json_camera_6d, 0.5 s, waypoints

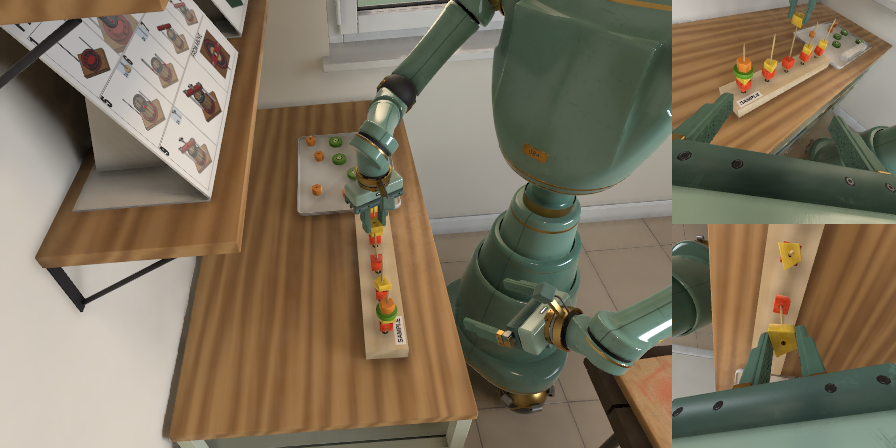R 82 -2 1049, 7 69 72, -88 38 -28, 27. L 279 144 874, -58 -13 81, 73 -52 44, 110. Camera 1719, -6 -69 -72
{"right": {"position": [0.082, -0.002, 1.049], "rotation": [0.466, 0.616, -0.635, -0.882, 0.377, -0.282], "gripper": 0.027}, "left": {"position": [0.279, 0.144, 0.874], "rotation": [-0.364, -0.843, -0.396, 0.732, -0.522, 0.438], "gripper": 0.110}}

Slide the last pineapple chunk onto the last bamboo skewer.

{"right": {"position": [0.084, 0.005, 1.056], "rotation": [0.464, 0.619, -0.634, -0.884, 0.371, -0.284], "gripper": 0.025}, "left": {"position": [0.279, 0.144, 0.874], "rotation": [-0.364, -0.843, -0.396, 0.732, -0.522, 0.438], "gripper": 0.110}}
